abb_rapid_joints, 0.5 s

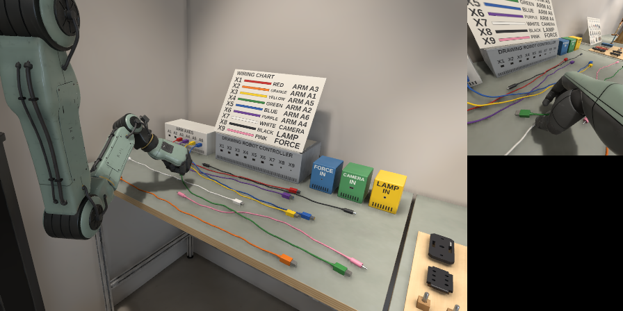R joints -72 -3 120 -38 -88 93, 341 404 49, 16 48 -86, 94 -33 0, 16, tips 20 31 149, 20 81 150, 8 52 89, -13 48 79. Torso joints 662. Base. Camera 278 -614 493, 24 90 -36, 97 -24 4
MoveAbsJ [-72.3,-3.4,120.1,-37.6,-88.0,93.4], vmax, fine, tool0;
g_MoveTo 16.0;
Set_thumb [19.5,31.4,148.9];
Set_index [20.2,80.8,149.7];
Set_middle [8.1,52.2,89.5];
Set_ring [-13.2,48.3,79.5];
Set_torso [662.3];
Set_base [0.0,0.0,0.0];

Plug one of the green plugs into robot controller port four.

MoveAbsJ [-71.0,-2.9,119.0,-35.2,-85.0,90.1], vmax, fine, tool0;
g_MoveTo 12.5;
Set_thumb [19.5,34.9,148.4];
Set_index [20.3,79.7,149.6];
Set_middle [8.0,52.1,89.3];
Set_ring [-13.2,48.3,79.6];
Set_base [-0.3,0.0,0.0];
